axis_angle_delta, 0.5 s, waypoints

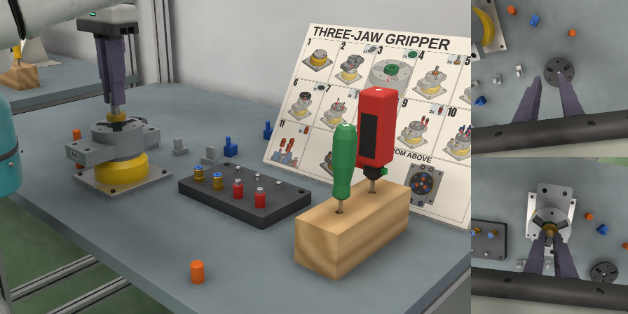R 331 84 163, 0 0 -100, -25 97 0, 15. L 403 299 175, 0 0 -100, -25 97 0, 30. Base. Camera 53 -853 414, 46 81 -37, 86 -50 -3

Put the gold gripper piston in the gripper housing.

right position: 0.0 0.0 -0.5; rotation: -0.17 -0.98 -0.12 0.1; gripper: 0.0
left position: 0.0 0.0 0.0
base: 0.0 0.0 0.0
